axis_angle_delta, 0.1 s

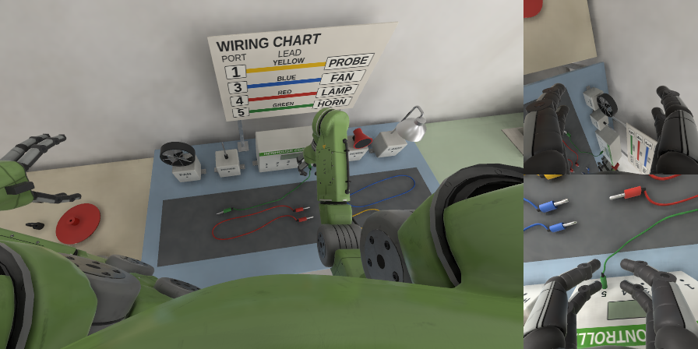R 427 -247 105, 1 -1 -100, 10 100 -1, 27, tips 19 -22 147, 18 22 146, -18 22 146, -18 -22 146. L 396 439 349, 70 -11 -71, 69 -15 71, 126, tips 18 74 147, 18 -74 147, -18 -74 147, -18 74 147. Base. Head -9 63. Camera 94 -9 774, 45 -7 -89, -15 -99 0

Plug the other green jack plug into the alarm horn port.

right position: -0.1 0.2 0.2; rotation: 0.31 0.95 0.10 0.4; gripper: 2.7; thumb: 0.0 0.0 0.0; index: 0.0 0.1 0.0; middle: 0.0 0.1 0.0; ring: 0.0 0.0 0.0
left position: 0.0 0.0 0.0
base: 0.0 0.0 0.0
